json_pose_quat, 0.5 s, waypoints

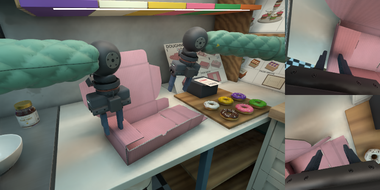R 689 -191 108, 25 10 -96, -21 -97 -15, 66. L 618 142 82, 0 0 -100, 5 -100 0, 34. Base. Camera 245 256 354, 79 -47 -40, -53 -85 -4
{"right": {"position": [0.689, -0.191, 0.108], "rotation": [0.065, -0.984, 0.112, -0.119], "gripper": 0.066}, "left": {"position": [0.618, 0.142, 0.082], "rotation": [0.002, 1.000, 0.023, -0.001], "gripper": 0.034}, "base": [0.000, 0.000, 0.000]}

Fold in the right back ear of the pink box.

{"right": {"position": [0.689, -0.217, 0.108], "rotation": [0.064, -0.984, 0.113, -0.119]}, "left": {"position": [0.618, 0.116, 0.081], "rotation": [0.001, 1.000, 0.023, -0.001]}, "base": [0.000, 0.022, -0.001]}
